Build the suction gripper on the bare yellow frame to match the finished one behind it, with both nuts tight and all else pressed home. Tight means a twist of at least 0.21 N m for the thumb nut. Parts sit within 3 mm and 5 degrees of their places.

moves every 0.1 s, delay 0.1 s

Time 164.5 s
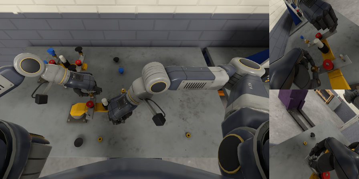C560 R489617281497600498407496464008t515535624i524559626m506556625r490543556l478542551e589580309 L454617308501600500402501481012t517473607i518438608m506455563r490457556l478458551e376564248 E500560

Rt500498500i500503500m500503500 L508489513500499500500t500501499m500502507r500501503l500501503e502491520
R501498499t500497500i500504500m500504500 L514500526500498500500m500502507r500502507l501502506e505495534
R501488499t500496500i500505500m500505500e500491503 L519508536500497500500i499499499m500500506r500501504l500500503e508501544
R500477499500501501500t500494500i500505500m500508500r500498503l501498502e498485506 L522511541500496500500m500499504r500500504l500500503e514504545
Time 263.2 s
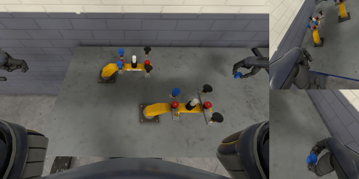C560 R647631351500600500435500576023t516527624i524565625m507565625r490541557l478541552e622577272 L388591313500600500419500442033t515486609i515420610m506457574r490460566l478461559e378544225 E500560

hold
R499497499
R497485499501498500500r500502499e503492497
R494472497501496500500e506487494
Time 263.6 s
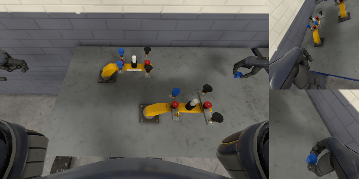C560 R646630351500600500434500575023t516527624i524565625m506565625r490542557l478542551e622577272 L388591313500600500419500442033t515486609i515420610m506457574r490460566l478461559e378544225 E500560

R485463489500494500500
R474461482500493500500
R465466477500492500500
R459475474500492501500e506502468
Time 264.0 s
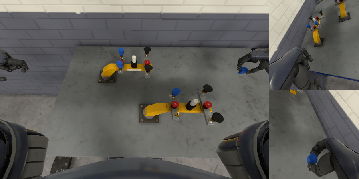C560 R638615346500600501428500569023t516527624i524565625m506565625r490543556l478542551e626573264 L388591313500600500419500442033t515486609i515420610m506457574r490460566l478461559e378544225 E500560

R456482473500492502500
R455485472500492501500
R455486471500493501500
R455487471500493501500e499506476
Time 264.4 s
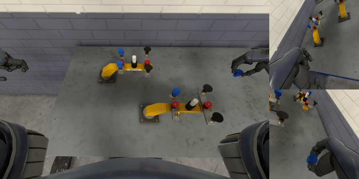C560 R620607334500600501420499560023t516527624i524565625m506565625r490543556l478542551e628576251 L388591313500600500419500442033t515486609i515420610m506457574r490460566l478461559e378544226 E500560

R454487471500492502500e499503479
R454487471500492502500e498504483
R454487471500492501500e497505486
R454486471500492501500e498502487
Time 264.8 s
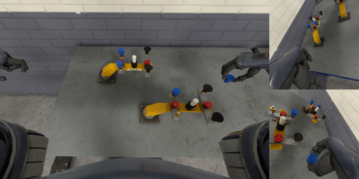C560 R598601320499600501413499549023t516527624i524565625m506565625r490543556l478542551e627578239 L388590313500600500419500442033t515486609i515420610m506457574r490460566l478461559e378544226 E500560

R455486471500492501500e499499489
R456486471500492501500
R456486471500492502500t500516495
R455486471499493502500e500498498
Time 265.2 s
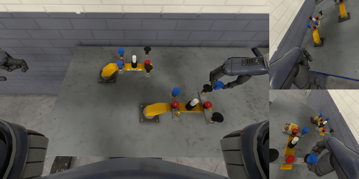C560 R578594307498600501408498538023t516527624i524565625m506565625r490543556l478542551e627578235 L388590313500600500419500442033t515486609i515420610m506457574r490460566l478461559e378544226 E500560

R455486472499493501500e502493503
R455487472500492501500e503492506
R455492472500492501500e503495509
R456500472500492501500e502497511
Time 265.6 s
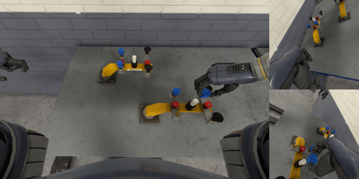C560 R561590297498600501404498529023t515527624i523565625m506565625r490543556l478542551e627576237 L388591313500600500419500442033t515486609i515420610m506457574r490460566l478461559e378544226 E500560

R462515476500492501500e499507509
R471527481500493502500e495517502
R482528489500495502500
R493523495500497501500
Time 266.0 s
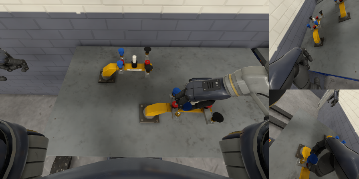C560 R546598287497600500402497518023t515527624i523565625m506565625r490543556l478542551e627578240 L388591313500600500419500442033t515486609i515420610m506457574r490460566l478461559e378544226 E500560

R499513498
hold
hold
hold
R500500499
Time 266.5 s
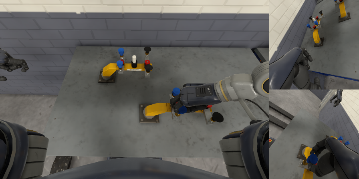C560 R545602287497600500401497517023t515527624i523565625m506565625r490543556l478542551e625583238 L388591313500600500419500442033t515486609i515420610m506457574r490460566l478461559e378544226 E500560

hold
R501503499
R502505499
R502504499
R501502499
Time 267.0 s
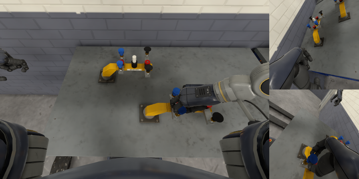C560 R546604287496600500401497517023t515527624i523565625m506565625r490543556l478542551e625584238 L388591313500600500419500442033t515486609i515420610m506457574r490460566l478461559e378544226 E500560

R500502499
hold
R500501499
R501501499
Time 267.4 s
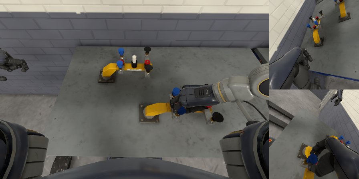C560 R545605287496600500401497517023t515527624i523565625m506565625r490543556l478542551e625585237 L388591313500600500419500442033t515486609i515420610m506457574r490460566l478461559e378544226 E500560

R501502499
R500502499
R500503498
R500503498
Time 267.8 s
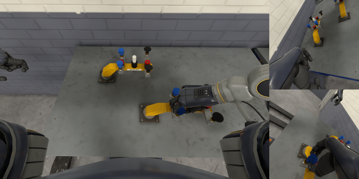C560 R545606287497600500401497517023t515527624i523565625m506565625r490543556l478542551e624586237 L388591313500600500419500442033t515486609i515420610m506457574r490460566l478461559e378544226 E500560

hold
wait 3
R501500499
R502500499
hold
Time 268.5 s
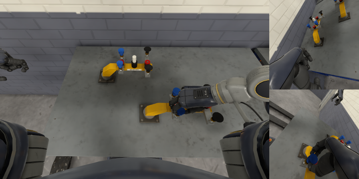C560 R546606287496600500401497517023t515527624i524565625m506565625r490543556l478542551e624586236 L388591313500600500419500442033t515486609i515420610m506457574r490460566l478461559e378544226 E500560

R501500498
hold
hold
R501502499t502515496
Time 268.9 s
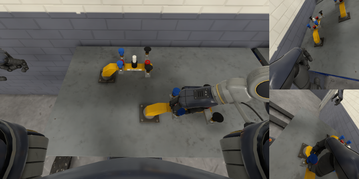C560 R546606287496600500401496517023t515527624i524565625m506565625r490543556l478542551e624586236 L388591313500600500419500442033t515486609i515420610m506457574r490460566l478461559e378544226 E500560

R501504499
R501505499t501514497m500493498
R501505499
R501505499
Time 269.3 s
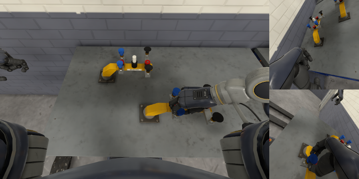C560 R546608287496600500402496517023t515527624i523564625m506564625r490543556l478542551e624587235 L388591313500600500419500442033t515486609i515420610m506457574r490460566l478461559e378544226 E500560

R502506499m500494498
hold
Rt501510498i499495499m500496499
R501502499t500503500i500498500m500498500
R501501499t500499500i500501500m500501500
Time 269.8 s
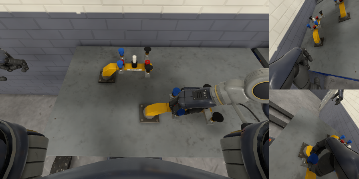C560 R546608287496600500401496517022t515527624i523564625m506564625r490543556l478542551e623588235 L388591313500600500419500442033t515486609i515420610m506457574r490460566l478461559e378544226 E500560

R501500499t500498500i500502500m500502500
R502497499t500497500i500503500m500503500
R503484500500501500500t500496500i500504500m500504500e506487506
R506473504500502500500t500493500i500509500m500509500r500498503l501498502e509480512
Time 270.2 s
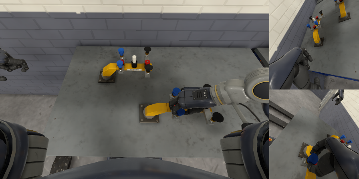C560 R546608287497600500401497517027t515525624i524567625m506567625r490543556l478542551e623587235 L388591313500600500419500442033t515486609i515420610m506457574r490460566l478461559e378544226 E500560

R517472515500503500500i500509500m500509500r500497504l501498503e508480512
R528476526500504500500i500506500m500506500r500499504l501498506
R535484533499505500500i500501500m500501500r500499507l500499505
R538491536499506499500
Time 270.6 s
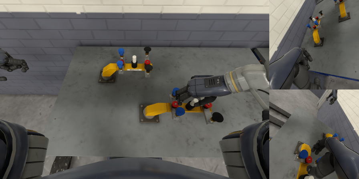C560 R554596295497600500402497522043t515518624i524577626m506577625r490541560l479539556e627579241 L388591313500600500419500442033t515486609i515420610m506457574r490460566l478461559e378544226 E500560

R540493537500506499500l500500502e504490509
R540493537501505499500r500500502l500500502e504488511
R541493536501505499500e503490514
R542493535501505499500e502490516
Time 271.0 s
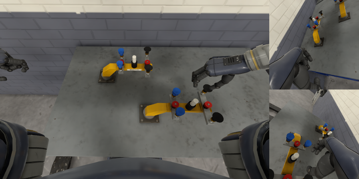C560 R569593310497600500404497529043t515518624i524576626m506576625r490540565l478539559e628575244 L388591313500600500419500442033t515486609i515420610m506457574r490460566l478461559e378544226 E500560

R544493531500506499500e502489513
R547492526500506499500e502489510
R549492519501505499500e502488506
R551492513501505499500
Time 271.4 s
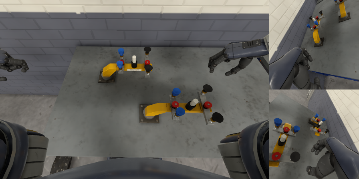C560 R588590324498600500407498537043t515518624i524576626m506576625r490540566l478539560e629571250 L388591313500600500419500442033t515486609i515420610m506457574r490460566l478461559e378544226 E500560

R552491505500506499500
R553491498500506499500e502488499
R553491490500505499500e502487493
R551492482500505499500e501490489
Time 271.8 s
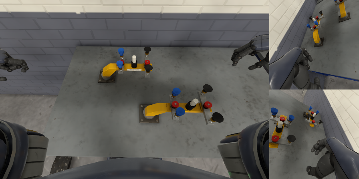C560 R614586328498600500411498546043t515518624i524576626m506576625r490540566l478539560e630565250 L388590313500600500419500442033t515486609i515420610m506457574r490460566l478461559e378544226 E500560

R551491479500506499500e501489490
R550493478500506499500e501488492
R546501479500505499500e501492495
R540510483500504499500e500496496
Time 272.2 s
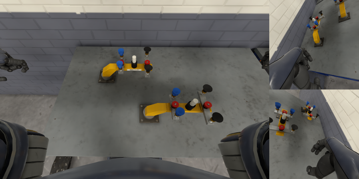C560 R636583320499600501415499553043t515518624i524576626m506576625r490540566l478539560e630561246 L388591313500600500419500442033t515486609i515420610m506457574r490460566l478461559e378544226 E500560

R525517489499503499500e499505497
R511519494499503499500e499508495
R503512498e499507497
Re500502500
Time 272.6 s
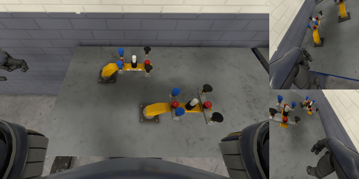C560 R645590316499600500418500557043t515518624i524576626m506576625r490540566l478539560e630563245 L388591313499600500419500442033t515486609i515420610m506457574r490460566l478461559e378544226 E500560

hold
R499499499
hold
hold
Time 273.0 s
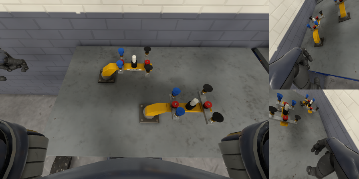C560 R645590316500600500418500557043t515518624i524576626m506576625r490540566l478539560e630563245 L388590313500600500419500442033t515486609i515420610m506457574r490460566l478461559e378544226 E500560

hold
hold
hold
hold
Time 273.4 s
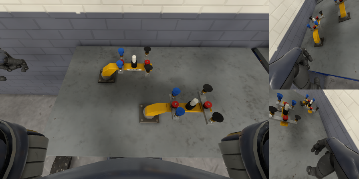C560 R645590316500600500418500557043t515518624i524576626m506576625r490540566l478539560e630563245 L388590313500600500419500442033t515486609i515420610m506457574r490460566l478461559e378544226 E500560

hold
hold
hold
hold
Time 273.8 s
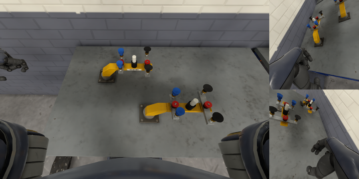C560 R645590316500600500418500557043t515518624i524576626m506576625r490540566l478539560e630563245 L388590313500600500419500442033t515486609i515420610m506457574r490460566l478461559e378544226 E500560

done
